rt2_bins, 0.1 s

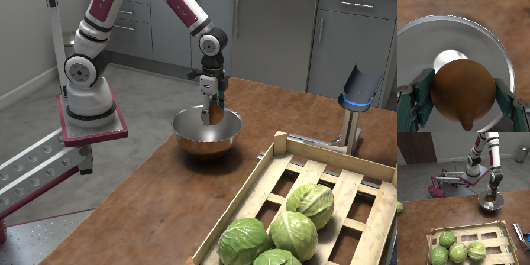R 655 -253 178, 0 0 -100, -71 -71 0, 72. Camera 179 -1563 979, 27 81 -53, 95 -31 0

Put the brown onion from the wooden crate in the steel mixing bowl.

0 127 138 114 128 128 128 138
